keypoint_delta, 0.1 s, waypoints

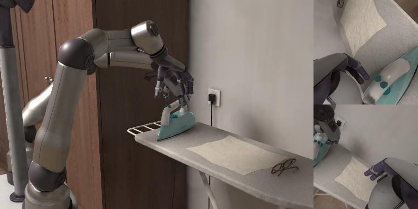R 51 330 1392, 0 100 0, 83 0 56, 106, tips 16 -12 136, 28 115 137, 6 116 138, -18 116 134. L 73 457 1730, -4 78 63, -80 -40 45, 54, tips 16 -16 137, 26 -87 138, 6 -87 138, -15 -87 134. Camera 1488, 0 26 97, 100 1 0

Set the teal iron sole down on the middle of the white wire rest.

L502530520501498501488496508t500494500i500503500m500502500r500504500
